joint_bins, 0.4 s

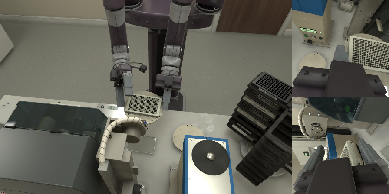R joints -2 39 38 101 -12 -72 70, 581 -123 313, 94 24 -26, -15 -40 -91, 94. L joints -25 44 24 101 27 -46 -4, 572 30 270, 83 -3 -56, -2 -100 3, 0. Torso joints 849. Camera 1043 29 920, -62 -10 -78, -13 99 -2

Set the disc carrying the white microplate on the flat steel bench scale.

169 168 138 101 89 107 119 255 96 174 126 89 161 122 126 0 128
